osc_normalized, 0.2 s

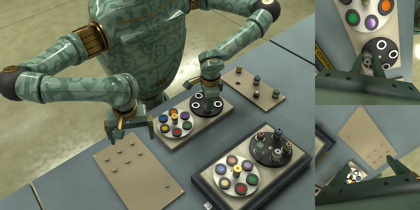R 431 -299 1042, 0 0 -100, -49 -87 0, 108. L 404 42 927, 0 -1 -100, -86 50 0, 28. Camera 936 -494 1764, -58 34 -74, 58 81 -8

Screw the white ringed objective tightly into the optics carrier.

[0.000, 0.000, 0.000, 0.000, 0.000, 0.000, -0.96, 0.005, -0.002, 0.004, 0.000, 0.000, 0.000, 0.61]
